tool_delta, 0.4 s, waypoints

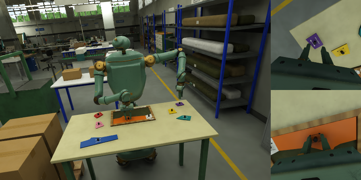R -132 744 1151, 1 99 -16, -99 0 -10, 31. L 366 679 1344, 0 100 0, -54 0 -84, 37. Base. Camera 768, -4 39 92, 100 9 0

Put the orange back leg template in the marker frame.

R503500488500500500501 L500500500 B500500500
